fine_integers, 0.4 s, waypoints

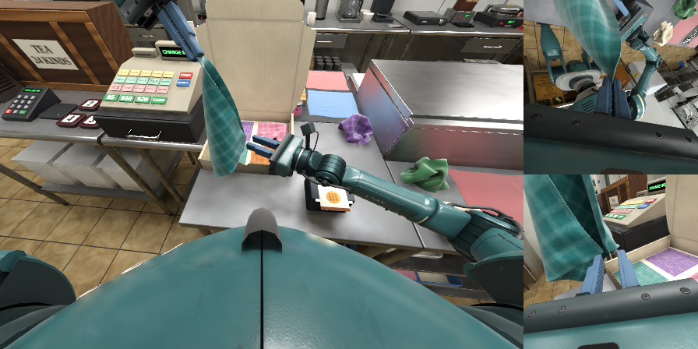R 467 21 172, 48 88 -1, 88 -48 0, 22. L 449 115 392, -40 -53 -75, 13 -84 52, 2. Base. Head 0 52. Camera 104 0 496, 62 0 -79, 0 -100 0
46688,2143,17246,-15797,-9409,-15618,2219,44914,11529,39234,25062,57,-5820,190,0,0,0,6,9078

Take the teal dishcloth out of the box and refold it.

47151,2164,17137,-15891,-9242,-15799,2219,44948,11555,39201,25046,62,-5820,29,-2,-3,-2,-23,9061
